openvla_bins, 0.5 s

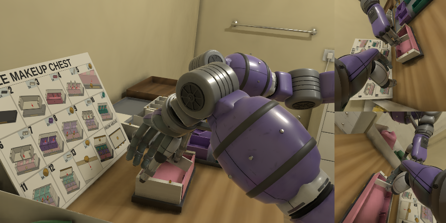R 15 95 742, -37 89 27, -21 20 -96, 0, tips 15 38 124, 24 53 125, 6 54 125, -10 42 58. L -43 104 615, -50 84 22, 15 33 -93, 36, tips 15 -21 124, 21 -73 125, 4 -72 125, -13 -72 121. Base. Camera 426, 9 -94 -32

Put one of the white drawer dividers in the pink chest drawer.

125 134 131 128 128 128 0 128 128 128 128 128 128 128 128 128 128 128 128 128 128 128 128 128 128 96 128 128 128 128 128 128 128 128 128 128 128 128 128 128 128
